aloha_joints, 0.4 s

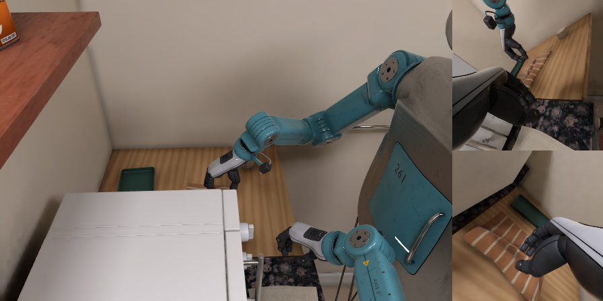R joints 21 32 -23 118 18 -91 39, 456 -251 1011, -4 0 -100, 99 -14 -4, 20, tips 15 30 125, 21 64 125, 4 64 126. L joints 64 28 -104 128 6 -60 71, 316 -39 1000, 16 -19 -97, -63 73 -25, 18, tips 15 -31 125, 21 -63 126, 4 -63 125. Torso joints 441. Base. Camera 542 472 1704, -10 -79 -60, -99 13 0
[1.125, 0.489, -1.821, 2.234, 0.096, -1.049, 1.239, 0.19, 0.015, -0.031, 0.125, 0.021, -0.063, 0.126, 0.004, -0.063, 0.125, 0.361, 0.566, -0.395, 2.059, 0.307, -1.594, 0.682, 0.20, 0.015, 0.030, 0.125, 0.021, 0.064, 0.125, 0.004, 0.064, 0.126, 0.441, 0.000, 0.000, 0.000]

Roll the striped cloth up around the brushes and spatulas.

[1.125, 0.490, -1.821, 2.234, 0.096, -1.048, 1.239, 0.19, 0.015, -0.031, 0.125, 0.021, -0.063, 0.126, 0.004, -0.064, 0.125, 0.437, 0.506, -0.426, 1.821, 0.299, -1.477, 0.635, 0.21, 0.015, 0.029, 0.125, 0.021, 0.064, 0.125, 0.004, 0.065, 0.126, 0.441, 0.000, 0.000, 0.000]
